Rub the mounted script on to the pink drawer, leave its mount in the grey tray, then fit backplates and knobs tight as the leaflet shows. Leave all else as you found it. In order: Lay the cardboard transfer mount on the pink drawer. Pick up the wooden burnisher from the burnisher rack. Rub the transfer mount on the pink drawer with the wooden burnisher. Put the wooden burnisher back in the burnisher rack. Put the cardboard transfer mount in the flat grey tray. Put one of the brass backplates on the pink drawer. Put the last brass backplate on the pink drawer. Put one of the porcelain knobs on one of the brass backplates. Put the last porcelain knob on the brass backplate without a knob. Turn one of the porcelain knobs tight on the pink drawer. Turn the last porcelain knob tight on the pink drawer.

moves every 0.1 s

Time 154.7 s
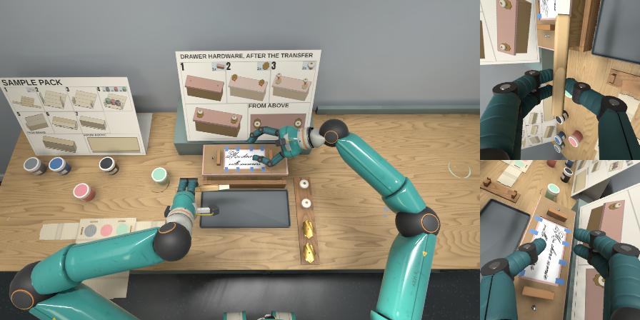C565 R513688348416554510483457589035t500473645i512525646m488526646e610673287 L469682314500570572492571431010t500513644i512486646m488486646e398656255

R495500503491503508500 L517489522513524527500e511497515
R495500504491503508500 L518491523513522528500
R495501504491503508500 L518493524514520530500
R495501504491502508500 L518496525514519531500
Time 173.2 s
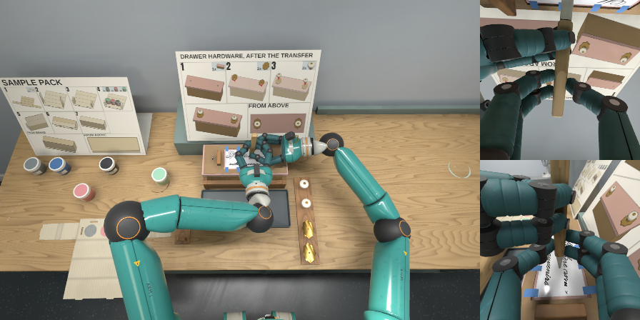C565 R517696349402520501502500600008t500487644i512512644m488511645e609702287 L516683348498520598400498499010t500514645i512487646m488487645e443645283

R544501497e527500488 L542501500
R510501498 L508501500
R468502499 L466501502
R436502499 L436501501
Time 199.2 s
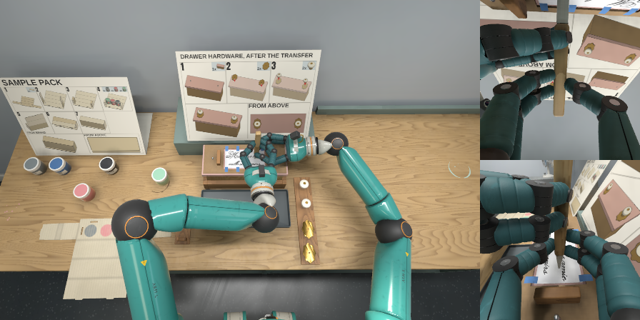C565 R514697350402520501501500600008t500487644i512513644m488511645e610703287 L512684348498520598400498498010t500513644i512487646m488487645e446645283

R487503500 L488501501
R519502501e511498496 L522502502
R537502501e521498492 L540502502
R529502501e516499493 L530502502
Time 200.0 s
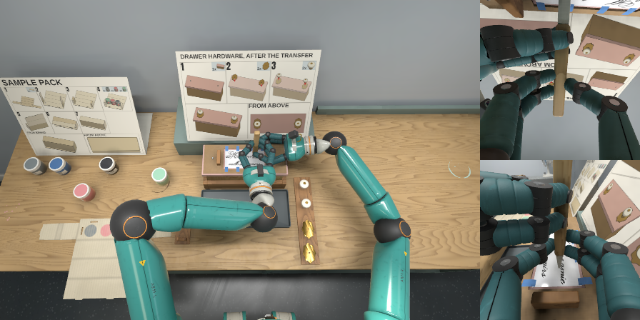C565 R513697350402520500501500600008t500487644i512512644m488511645e609702287 L512684348498520598400498498010t500513644i512487646m488487646e446645283

R488502501 L491501501
R519502501 L522501501
R538502501 L539501501
R530502501e518499493 L530501501
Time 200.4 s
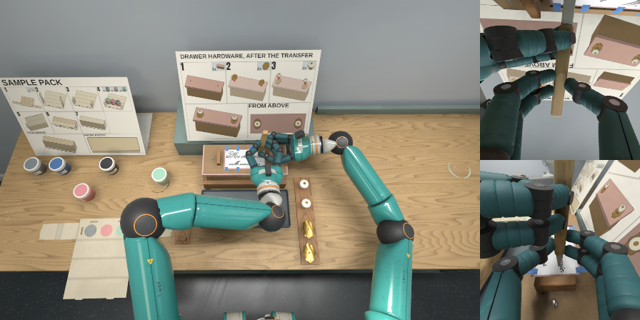C565 R520697350402520501501500600008t500487644i512512644m488511645e612703286 L519684348498520598400498498010t500513644i512487646m488486646e452645284

R508502501 L507501501
R480502501 L478501501
R463502500 L462501501
R469502500 L470501501
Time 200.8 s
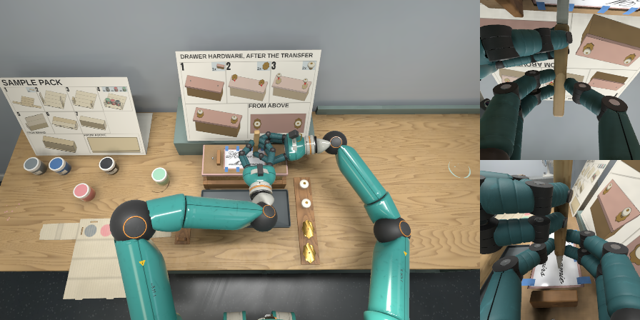C565 R513697351402520500501500600008t500487644i512513644m488511645e609702287 L512684349498520598400498498010t500513644i512486646m488487646e446645283

R490502500 L492501502
R519501501 L521501502
R537501500e521499492 L538500502
R530501501 L529501503
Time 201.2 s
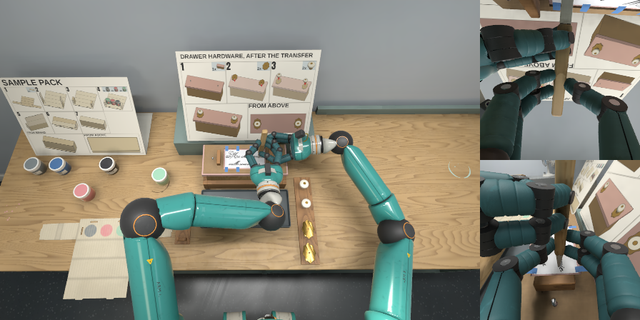C565 R522697351402520501501500600008t500487644i512513644m488511645e612702286 L521684349498520598400498498010t500513644i512487646m488486646e451645284

R508501501 L508501503
R478502501 L478501502
R460503500 L461500502
R467503500 L469500502
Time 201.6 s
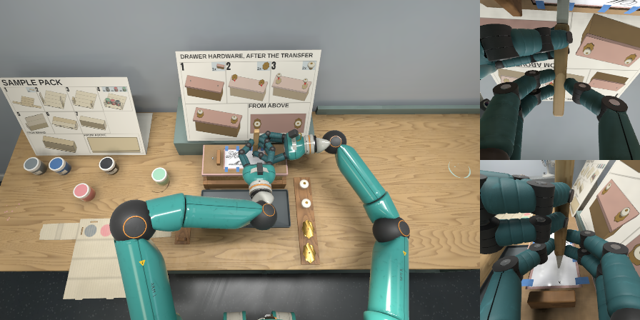C565 R513697351402520501501501600008t500487644i512513644m488511645e609702287 L512684349498520598400498498010t500513644i512486646m488487646e446645283

L488501501
hold
hold
R515503505500500505500 L519501507500500505500
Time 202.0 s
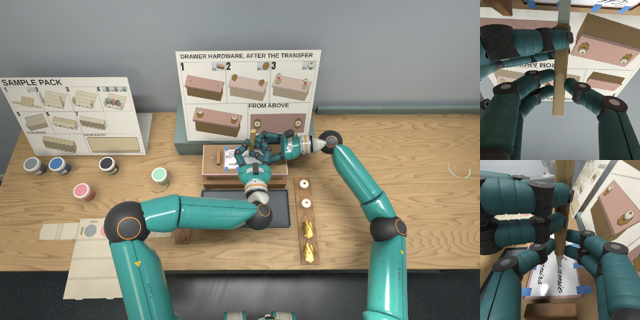C565 R512697351402520501501500600008t500487644i512513644m488511645e607702288 L511684349498520598400498498010t500513644i512487646m488486646e443645283

R530503508500500509500 L536501509500500509500
R528503496501500507500e520512489 L532501495500500507500
R513502483 L514500482
R503501495 L503500495500500500500
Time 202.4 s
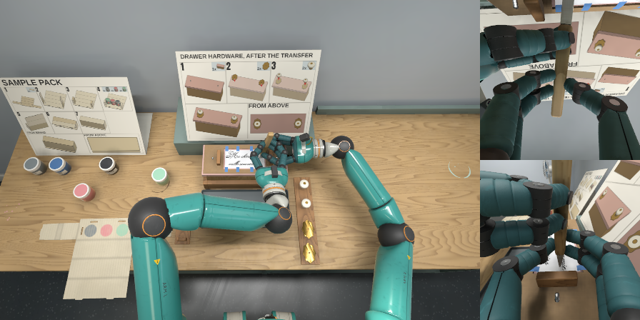C565 R522697349401511501501500600008t500487644i512513644m488512646e614707284 L522684347496520598401489499010t500513644i512487646m488486646e456644284

R500501513 L501500515
R500502505 L501500506
R501502487500500500500 L501499488
R502502495 L500499496
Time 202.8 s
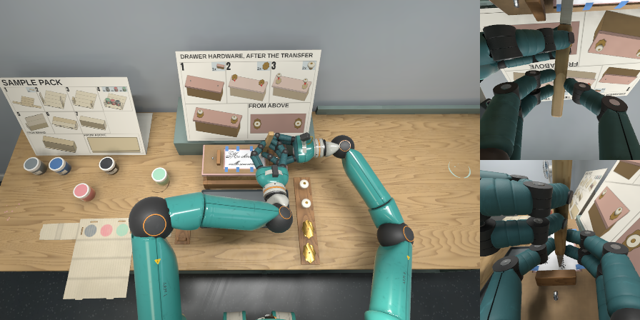C565 R522697350401511501501500600008t500487644i512513644m488512646e614707284 L522684348496520598401489498010t500513644i512487646m488486646e456644284

R502502513 L499500514
R500503505 L499501505
R500502486 L500502487
R501502494e506499497 L502502495
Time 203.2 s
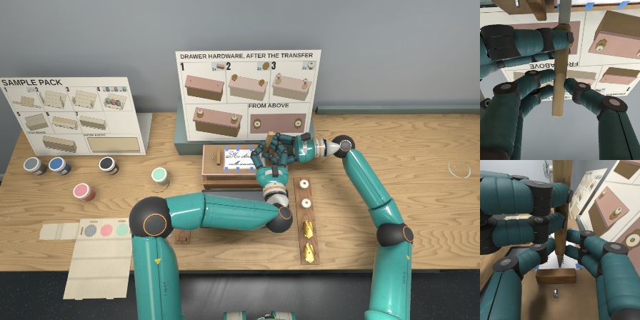C565 R523697349401511501501500600008t500487644i512513644m488512646e614708284 L523684347497519598401489499010t500513644i512486646m488486646e456644284

R501502512t500521489m500482492 L501502514
R501502504 L500502505
R502502486 L500502486
R502501495 L501502495
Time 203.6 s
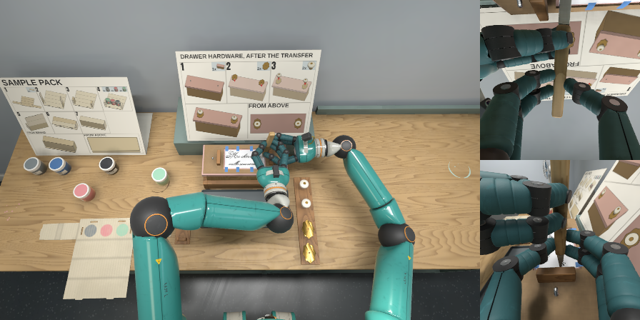C565 R523697349401511501501500600008t500487644i512513644m488512646e614707284 L523684347497519598401489499010t500513644i512486646m488486646e457644284

R496501514500500499500 L495502515
R472501513500500495500 L470502514500500495500
R451501500500500491500 L448501500500500491500
R459501493500500493500 L458501493499500493500
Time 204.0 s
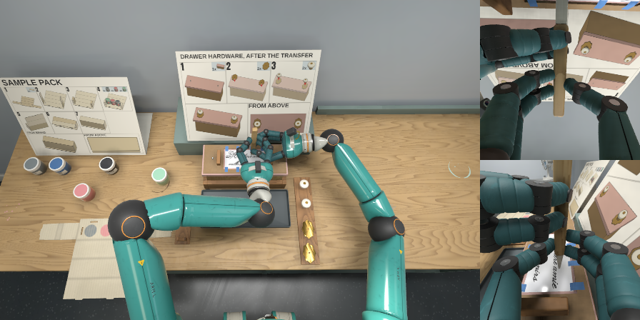C565 R514697353402518500500500600008t500487644i512513644m488511645e606703288 L512684351497520598400496498010t500513644i512486646m488487646e445645283

R482501495 L484501496
L501501500500500500500t500475486i500523489m500521490
hold
hold
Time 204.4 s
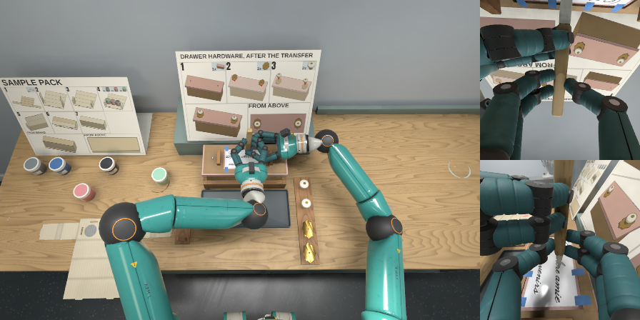C565 R509697352402520501501500600008t500487644i512513644m488511646e604702289 L508684350498520598400498498010t500513644i512487646m488486646e441645282

R469501498e484495506 L469502499
R448501497 L448502498
R471502497 L471502499
R510502499 L510501501
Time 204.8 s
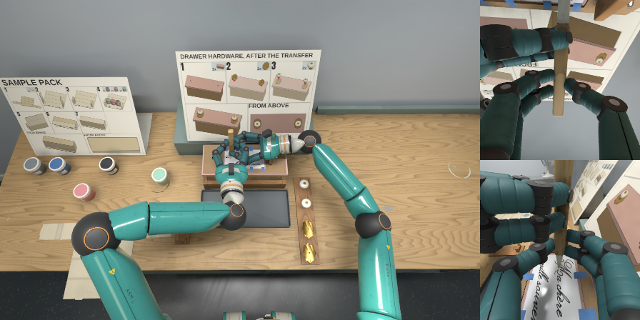C565 R497697352402520500500500600008t500487644i512513644m488511646e597701291 L496684350498520598400499499010t500513644i512487646m488486646e429646277

R507502501 L508501502
R484501501 L485501502
R491500501 L492501503
R514500501 L515500503
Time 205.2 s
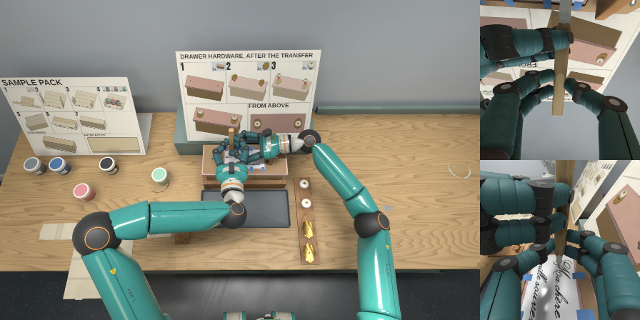C565 R496697352402520500501501600008t500487644i512513644m488511646e596701292 L495684350498520598400499498010t500513644i512487646m488486646e429646277

R507500501 L508501503
R485500500501500500500 L486501503
R492500499e498496501 L494502503
R514500500 L516502503
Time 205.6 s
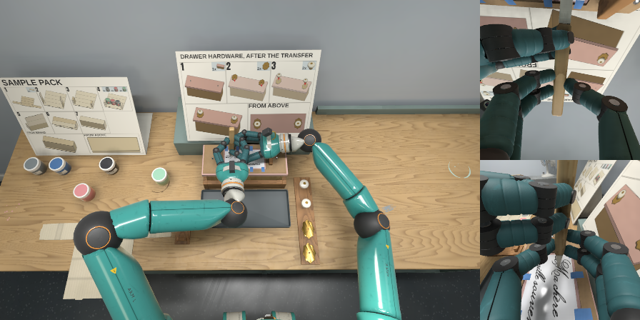C565 R498697353402520501501500600008t500487644i512513644m488511646e596701292 L497684351498520598400499498009t500513644i512487646m488486646e430646278

R506501500 L508501502
R484502500 L485501502
R493502499 L492500502
R515502499 L514500502
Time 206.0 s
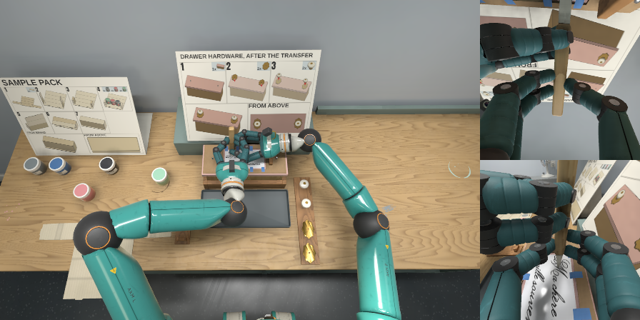C565 R498697353402520501501500600008t500487644i512513645m488511646e596701292 L496684351498520598400499498009t500513644i512487646m488486646e429647278

R507502500 L507501503
R483502501500500499500 L483501504500500499500e483500491
R477501503500500494500 L475501506500500495500
R488500503501499491500 L486501505500500491500
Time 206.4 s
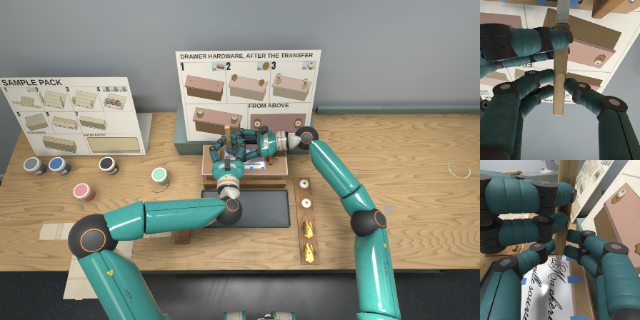C565 R495697354403523501501501600008t500487644i512513645m488511645e593699293 L493684353499520598400501498010t500513644i512486646m488486646e427647276

R499501491501500494500e509488500 L497501492
R501502481e521498497 L500501481500500498500
R499502494e504500500 L498501496
R497502513500499499500e483497503 L497501516
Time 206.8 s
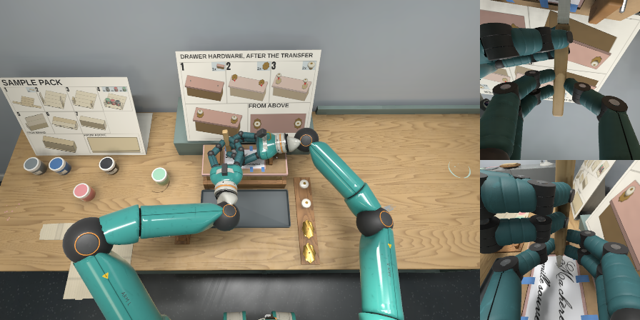C565 R494697352404528501501500600008t500487644i512513645m488511646e595696292 L492684350500520598400507498010t500513644i512486646m488486646e424647275

R498502504 L497501505
R499502486 L498500485
R500501495 L499500495t500476487
R499501513 L498500515
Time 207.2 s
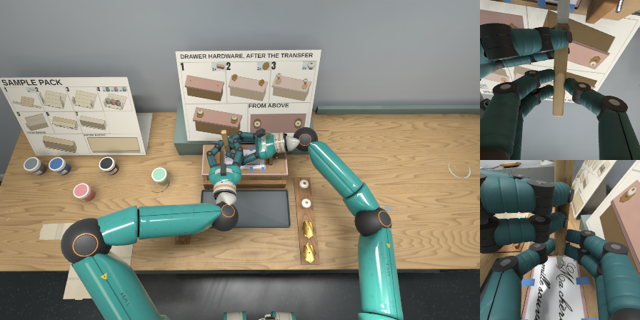C565 R494697351404529501501500600008t500487644i512513644m488511646e594696293 L491684349500520598400507498010t500513644i512486646m488486646e423648275

R498501505 L498501505
R499501485 L499501486
R499501494 L500501496
R498501513 L498501515
